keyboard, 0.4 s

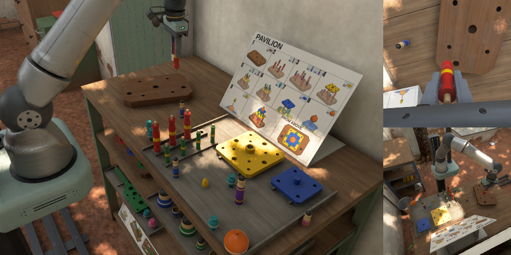R -55 475 1119, 0 100 0, -44 0 90, 21. Base. Camera 1533, 0 59 81, 100 0 0

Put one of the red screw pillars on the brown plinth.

> a12 r1 w30 q3 x21
